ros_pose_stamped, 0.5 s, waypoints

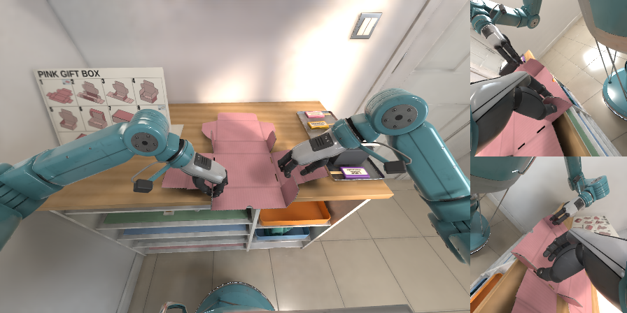R 412 -179 109, 16 1 -99, 0 100 1, 27, tips 15 26 125, 21 68 126, 4 68 126. L 385 51 68, 0 5 -100, 0 100 5, 0, tips 15 -41 124, 21 -53 125, 1 -53 125. Base. Camera 167 -3 451, 67 -3 -74, -4 -100 0
right_pose: {position: {x: 0.4123, y: -0.1786, z: 0.1095}, orientation: {x: 0.002, y: 0.997, z: 0.004, w: 0.080}}
right_gripper: {position: 0.0270}
right_thumb: {thumb_x: 0.0146, thumb_y: 0.0258, thumb_z: 0.1247}
right_index: {index_x: 0.0207, index_y: 0.0677, index_z: 0.1257}
right_middle: {middle_x: 0.0041, middle_y: 0.0679, middle_z: 0.1257}
left_pose: {position: {x: 0.3851, y: 0.0506, z: 0.0684}, orientation: {x: 0.000, y: 1.000, z: 0.023, w: 0.000}}
left_gripper: {position: 0.0000}
left_thumb: {thumb_x: 0.0150, thumb_y: -0.0412, thumb_z: 0.1235}
left_index: {index_x: 0.0211, index_y: -0.0527, index_z: 0.1247}
left_middle: {middle_x: 0.0015, middle_y: -0.0526, middle_z: 0.1251}
base: {forward: 0.0000, left: 0.0000, turn_left: 0.000}

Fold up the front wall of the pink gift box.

right_pose: {position: {x: 0.4048, y: -0.1778, z: 0.1082}, orientation: {x: 0.000, y: 0.997, z: 0.004, w: 0.081}}
right_gripper: {position: 0.0269}
right_thumb: {thumb_x: 0.0148, thumb_y: 0.0259, thumb_z: 0.1247}
right_index: {index_x: 0.0206, index_y: 0.0676, index_z: 0.1258}
right_middle: {middle_x: 0.0041, middle_y: 0.0687, middle_z: 0.1258}
left_pose: {position: {x: 0.3850, y: 0.0557, z: 0.0501}, orientation: {x: 0.000, y: 1.000, z: 0.002, w: -0.001}}
left_gripper: {position: 0.0007}
left_thumb: {thumb_x: 0.0195, thumb_y: -0.0723, thumb_z: 0.1074}
left_index: {index_x: 0.0198, index_y: -0.0336, index_z: 0.1146}
left_middle: {middle_x: 0.0048, middle_y: -0.0407, middle_z: 0.1183}
base: {forward: -0.0001, left: -0.0004, turn_left: 0.000}
